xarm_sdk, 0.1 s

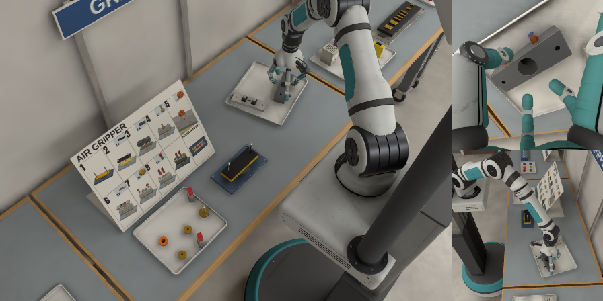R 545 -360 74, 0 0 -100, 93 36 -1, 68, tips 0 -42 147, 112 -37 130, 25 33 147, -25 34 147, -113 -36 129. Base. Camera -55 656 1217, 38 -44 -81, -74 -67 1
arm.set_servo_cartesian([545.4, -360.0, 73.7, -179.7, 0.0, 110.9])
arm.set_gripper_position(367)
arm.move_thumb(0.0, -42.4, 146.7)
arm.move_index(111.8, -36.5, 130.1)
arm.move_middle(24.7, 33.5, 146.7)
arm.move_ring(-24.9, 34.4, 146.6)
arm.move_little(-112.5, -36.5, 129.2)
base.move(0.0, 0.0, 0.0)

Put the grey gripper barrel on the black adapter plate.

arm.set_servo_cartesian([545.5, -360.0, 70.6, -179.7, 0.0, 110.9])
arm.set_gripper_position(368)
arm.move_thumb(0.0, -42.5, 146.8)
arm.move_index(113.8, -37.1, 128.2)
arm.move_middle(24.8, 33.8, 146.7)
arm.move_ring(-24.8, 34.3, 146.6)
arm.move_little(-112.6, -36.4, 129.1)
base.move(0.1, -0.2, 0.0)
